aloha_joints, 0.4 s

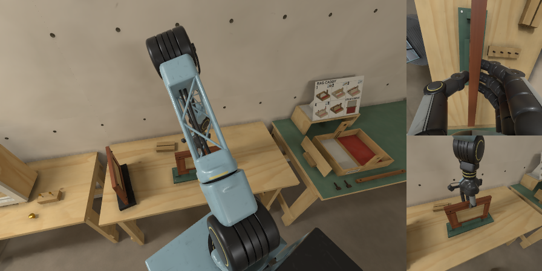R joints 9 53 -19 114 -123 -18 128, 600 -242 238, 6 -2 -100, 92 -39 7, 13, tips 0 -21 176, 30 16 178, 0 15 178, -30 15 178. Torso joints 849. Camera 4 157 1178, 54 -39 -74, -59 -81 0
[0.154, 0.926, -0.327, 1.997, -2.146, -0.316, 2.238, 0.09, 0.000, -0.021, 0.176, 0.030, 0.016, 0.178, 0.000, 0.015, 0.178, -0.030, 0.015, 0.178, 0.849]

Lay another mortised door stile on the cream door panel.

[0.160, 0.933, -0.319, 1.994, -2.139, -0.309, 2.230, 0.00, 0.000, -0.003, 0.168, 0.030, 0.006, 0.174, 0.000, 0.002, 0.172, -0.030, 0.005, 0.174, 0.849]
